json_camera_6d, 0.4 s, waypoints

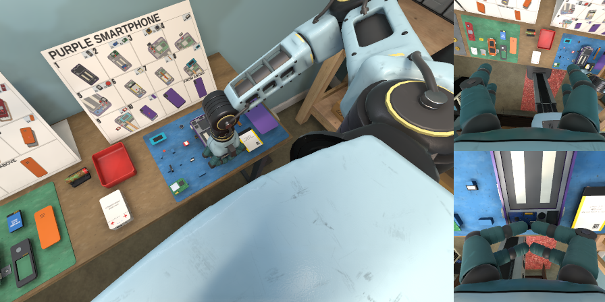R -6 20 659, 3 48 88, 85 -47 23, 4, tips 19 -10 109, 19 10 109, -19 8 108, -19 -8 108. L -428 -90 203, 0 44 90, 76 -58 28, 112, tips 19 66 131, 19 -66 131, -19 -66 131, -19 66 131. Base. Head -40 64. Camera 1461, 0 -44 -90
{"right": {"position": [-0.006, 0.020, 0.659], "rotation": [-0.523, -0.738, 0.426, 0.852, -0.473, 0.227], "gripper": 0.004, "thumb": [0.019, -0.010, 0.109], "index": [0.019, 0.010, 0.109], "middle": [-0.019, 0.008, 0.108], "ring": [-0.019, -0.008, 0.108]}, "left": {"position": [-0.428, -0.090, 0.203], "rotation": [-0.648, -0.685, 0.333, 0.761, -0.583, 0.284], "gripper": 0.112, "thumb": [0.019, 0.066, 0.131], "index": [0.019, -0.066, 0.131], "middle": [-0.019, -0.066, 0.131], "ring": [-0.019, 0.066, 0.131]}, "base": [0.000, 0.000, 0.000], "head": [-0.705, 1.116]}

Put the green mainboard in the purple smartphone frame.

{"right": {"position": [-0.012, 0.021, 0.658], "rotation": [-0.526, -0.705, 0.475, 0.848, -0.476, 0.233], "gripper": 0.004, "thumb": [0.019, -0.010, 0.109], "index": [0.019, 0.010, 0.109], "middle": [-0.019, 0.010, 0.109], "ring": [-0.019, -0.010, 0.109]}, "left": {"position": [-0.428, -0.090, 0.203], "rotation": [-0.648, -0.686, 0.333, 0.762, -0.583, 0.283], "gripper": 0.112, "thumb": [0.019, 0.066, 0.131], "index": [0.019, -0.066, 0.131], "middle": [-0.019, -0.066, 0.131], "ring": [-0.019, 0.066, 0.131]}, "base": [0.000, 0.000, 0.001], "head": [-0.704, 1.115]}
